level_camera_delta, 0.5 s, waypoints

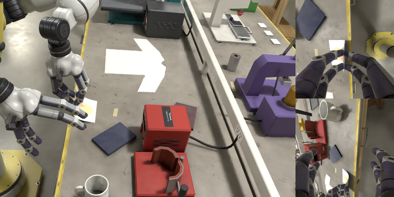R -243 841 751, 64 77 5, -76 64 -6, 202, tips 29 -117 235, 29 117 235, -29 117 235, -29 -117 235. L -231 879 1006, 17 98 0, -98 17 0, 0, tips 29 6 233, 29 -12 236, -29 -10 235, -29 8 234. Camera 1842, 8 64 76, 99 -12 0

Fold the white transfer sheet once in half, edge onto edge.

R500500500t500500500i500500500m500500500r500500500 L505499502496497512500t501477488i500538479m500537479r500466481
